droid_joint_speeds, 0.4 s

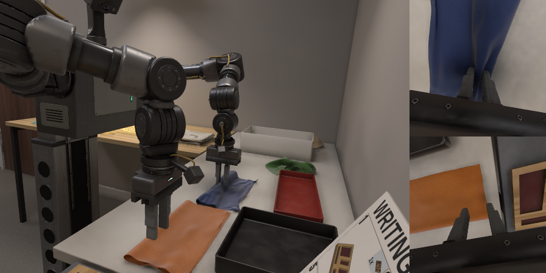R joints 107 44 -116 105 -73 8 149, 510 -339 863, 0 0 -100, 0 -100 0, 33. L joints 100 8 -118 97 -63 7 88, 504 84 808, 0 0 -100, -100 0 0, 15. Torso joints 656. Base. Camera 769 -762 1161, -36 91 -22, 92 38 5

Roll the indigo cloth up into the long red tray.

[0.00, 0.00, 0.00, 0.00, 0.00, 0.00, 0.00, 0.70, 0.01, 0.02, 0.02, 0.01, 0.00, 0.02, 0.01, 0.95, 0.000, 0.000, 0.000, 0.000]
